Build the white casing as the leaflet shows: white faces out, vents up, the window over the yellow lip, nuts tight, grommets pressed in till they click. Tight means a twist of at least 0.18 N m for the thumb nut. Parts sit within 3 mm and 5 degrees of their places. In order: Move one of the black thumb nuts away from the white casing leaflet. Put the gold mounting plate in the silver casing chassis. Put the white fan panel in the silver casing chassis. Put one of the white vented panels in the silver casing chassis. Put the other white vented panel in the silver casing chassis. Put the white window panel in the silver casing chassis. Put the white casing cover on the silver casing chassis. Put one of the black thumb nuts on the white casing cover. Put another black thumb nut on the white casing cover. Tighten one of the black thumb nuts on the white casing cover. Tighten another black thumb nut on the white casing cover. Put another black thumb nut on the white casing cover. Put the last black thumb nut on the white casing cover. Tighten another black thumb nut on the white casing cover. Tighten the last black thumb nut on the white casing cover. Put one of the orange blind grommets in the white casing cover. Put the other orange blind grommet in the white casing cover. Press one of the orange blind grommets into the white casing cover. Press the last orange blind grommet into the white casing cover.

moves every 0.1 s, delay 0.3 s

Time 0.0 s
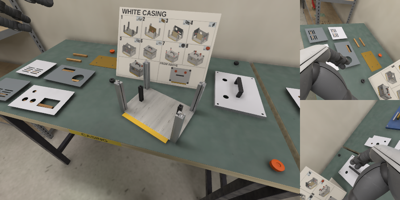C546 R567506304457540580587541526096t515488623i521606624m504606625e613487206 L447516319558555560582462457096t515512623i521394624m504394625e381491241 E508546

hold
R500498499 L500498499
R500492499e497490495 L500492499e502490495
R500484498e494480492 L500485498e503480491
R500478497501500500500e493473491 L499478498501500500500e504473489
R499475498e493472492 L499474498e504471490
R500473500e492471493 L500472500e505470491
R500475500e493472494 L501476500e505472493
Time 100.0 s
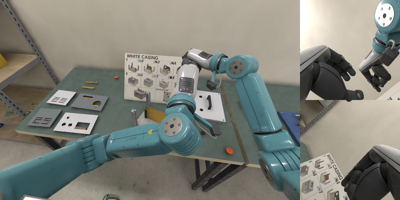C546 R536579372471582549446443562000t521544581i517546624m506544575e587588274 L529565337515554583490584447031t515476624i521430625m504430625e458595288 E508546

B509571501
B510572500
B510572500
B510572501
B510572501
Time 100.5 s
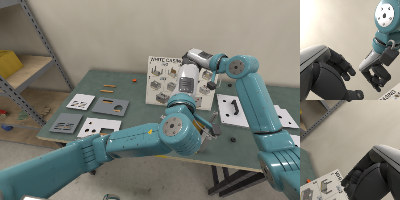C546 R536579372471582549446443562000t521544581i517546624m506544575e587588274 L529565337515554583490584447031t515476624i521430625m504430625e459595287 E508546

B509570500
B509568500
B509565501
B508563501
B508559500
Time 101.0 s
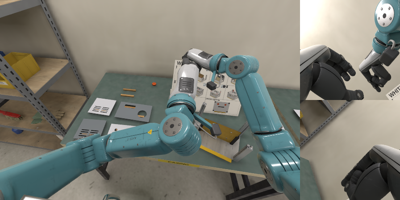C546 R536579372471582549446444562000t521544581i517546624m506544575e587588274 L529565337515554583490584447031t515476624i521430625m504430625e459595287 E508546

B507555500
B507551501
B506546501
B506541500
B505536500
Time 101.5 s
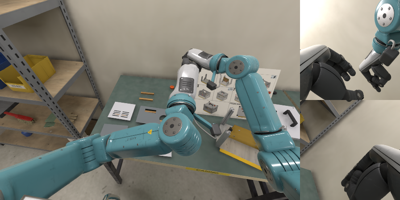C546 R536579372471582549446444562000t521544581i517546624m506544575e587588274 L529565337515554583490584447031t515476624i521430625m504430625e458595288 E508546

B504530500
B503524500
B502518500
B502512500
B501506500
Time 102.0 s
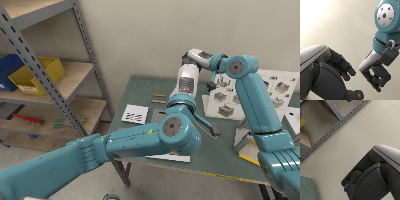C546 R536579372471582549446444562000t521544581i517546624m506544575e585588275 L529565337515554583490584447031t515476624i521430625m504430625e456595288 E508546

hold
hold
hold
hold
hold
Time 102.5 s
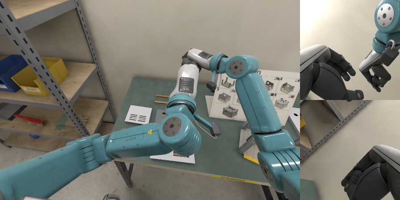C546 R536579372471582549446444562000t521544581i517546624m506544575e583588275 L529565337515554583490584447031t515476624i521430625m504430625e455595288 E508546

R500502500 L500502500
R500507500e503506500 L500507500e500507500
R500514500e505512501 L500514500e501514501
R500520501e506518502 L500519501e501520502
R501523501e505521501 L500523501e501523501
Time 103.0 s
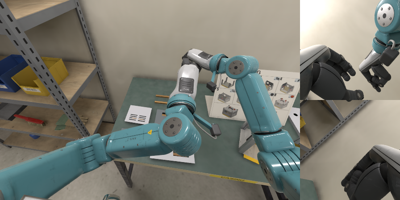C546 R536580372471582549446443562000t521544581i517546624m506544575e584588275 L529565337515554583490584447031t515476624i521430625m504430625e455595288 E508546

R500526500e505523500 L500527500e500525500
R499526500e504523500 L500526500e500525500
R500523500e504522501 L500523500e501523501
R501521500e503522502 L500521500e502522502
R501520500e503521503 L501519500e502522503
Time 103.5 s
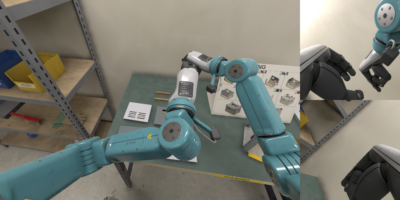C546 R536581370471582549446444562000t521544581i517546624m506544575e586587273 L528567335515554583490584446031t515476624i521430625m504430625e454595286 E508546

R500521500e503521503 L501520500e502522503
R500521500e503521502 L500522500e501523502
R500521500499500500500e503521503 L500521500499500500500e502523502
R500520500e504521503 L500520501e502523503
R500520500e504522503 L500520501e502523503
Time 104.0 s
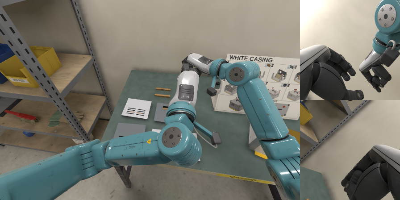C546 R535582367471582549446444562000t521544581i517546624m506544575e587587271 L528567332515554583490584447031t515476624i521430625m504430625e454596285 E508546

R500522500e504523502 L500522500e501524502
R500522500e504523502 L500521499e501524502
R500520500e504522503 L500519500e502523504
R500520500e505522503 L500520500e501520508
R500519500e506521503 L500520500e499516514
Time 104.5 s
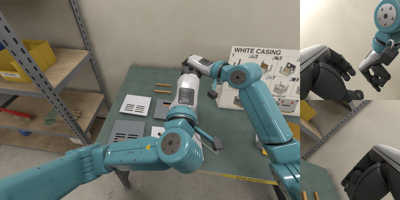C546 R535582364471583549446444563000t521544581i517546624m506544575e589588269 L528567329515555582490583446031t515476624i521430625m504430625e455597282 E508546

R500515500501500500500e506520504 L500516500501500500500e501514515
R499508500e505514505 L499509500e503512510
R499503499e504505503 L500503499
R500499499
L500500499
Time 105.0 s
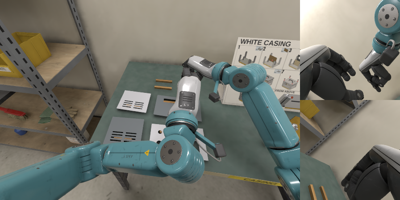C546 R534580360471582549446444562000t521544581i517546624m506544575e591588267 L527565324515554583490584447031t515476624i521430625m504430625e455596283 E508546

hold
hold
R501510502497500499500 L501513503499500500500
R501520504495500498500 L501526505498500500500
R501529507493501497500 L502538508496500501500
